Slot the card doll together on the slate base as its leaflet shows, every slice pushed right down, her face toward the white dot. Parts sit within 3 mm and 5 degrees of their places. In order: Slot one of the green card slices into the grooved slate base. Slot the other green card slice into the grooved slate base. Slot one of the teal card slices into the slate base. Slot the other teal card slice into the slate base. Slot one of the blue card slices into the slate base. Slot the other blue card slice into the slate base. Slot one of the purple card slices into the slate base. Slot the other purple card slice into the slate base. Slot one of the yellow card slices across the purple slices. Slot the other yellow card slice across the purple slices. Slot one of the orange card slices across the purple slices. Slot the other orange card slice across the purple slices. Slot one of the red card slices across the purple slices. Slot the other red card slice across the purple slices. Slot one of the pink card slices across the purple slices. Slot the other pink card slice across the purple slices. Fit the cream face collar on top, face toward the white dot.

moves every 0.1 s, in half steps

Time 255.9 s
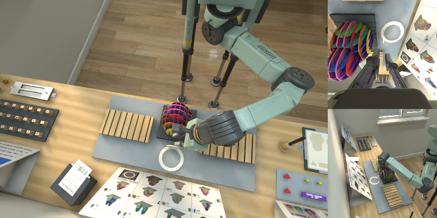C567 R505669289458590509480501402014e600647330

R500576496
R501578498499500502500
R501576503
R502572504
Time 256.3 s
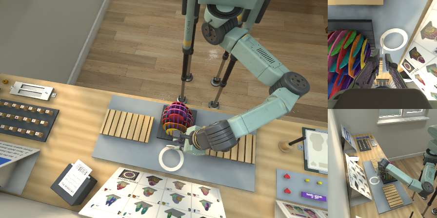C567 R505685289457590509479500402014e602657332

R501556503
R502538501
R500516500
hold
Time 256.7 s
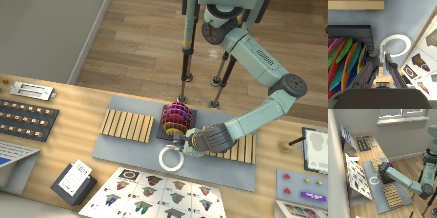C567 R505692290457590509479500402014e604661333

hold
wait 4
R500502500
R500506500
R498510499
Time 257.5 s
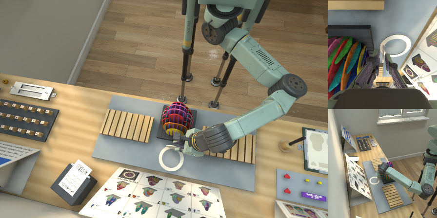C567 R505692290457590509479500402014e604661333

R498512499
R500512500
R500512500
R500512500
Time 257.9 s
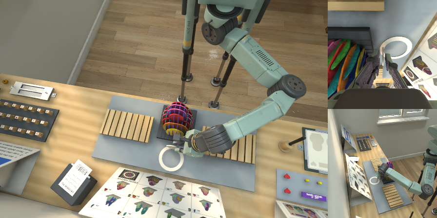C567 R505695289457590509479500402014e604663333

R500512500
R500512500
R501512498
R501510498
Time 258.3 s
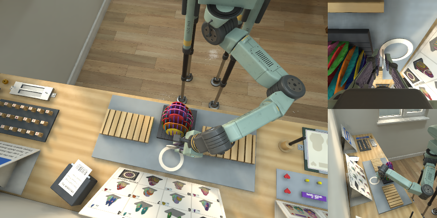C567 R505697289457590509479500402014e604664333

R500508500
R500504500
R500502500
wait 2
R500500500500500500486
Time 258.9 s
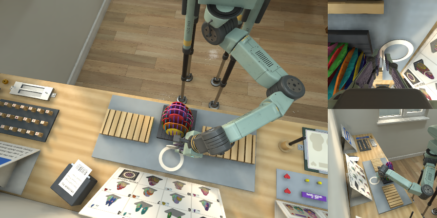C567 R505698289457590509479500402014e604665333

hold
hold
hold
hold
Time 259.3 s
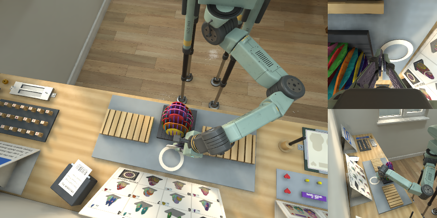C567 R505698289457590509479500402003e604665333

hold
hold
hold
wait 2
R500486500
